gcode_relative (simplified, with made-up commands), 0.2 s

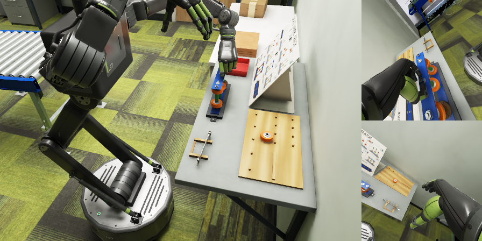R 404 -134 1282, 0 0 -100, 100 0 0, 96, tips 15 -12 123, 21 106 124, 4 106 125, -13 107 122, -28 104 102. L 463 207 944, 0 -1 -100, -17 98 -1, 10, tips 17 -29 107, 18 -65 108, 6 -43 74, -10 -40 66, -21 -39 60. Base. Camera 595 -816 1599, -22 71 -67, 96 27 -3

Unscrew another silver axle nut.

T1 G91 G1 X0.1 Y0.3 Z0.0
T2 G91 G1 X0.1 Y-0.8 Z-0.2 A0.1 B0.1 C2.9 S10.5
